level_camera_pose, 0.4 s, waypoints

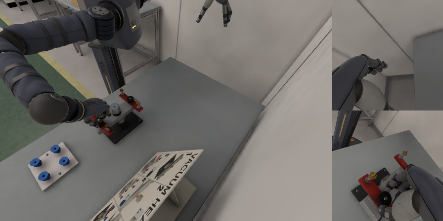R -235 471 320, 0 100 0, 34 0 94, 12, tips 13 28 124, 18 66 126, 6 45 69, -10 42 62, -21 40 56. L 209 274 717, 0 100 0, -97 0 23, 96, tips 15 12 123, 21 -106 124, 4 -106 125, -13 -107 122, -28 -104 102. Base. Camera 587, 2 78 62, 100 -3 0
R441618330500600500534500594012t500500500i500500500m500500500r500500500l500500500 L552569429500600500403500523096t500500500i500500500m500500500r500500500l500500500 B500500500

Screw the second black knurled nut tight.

R441618330500600500534500594019t503495499i497505499
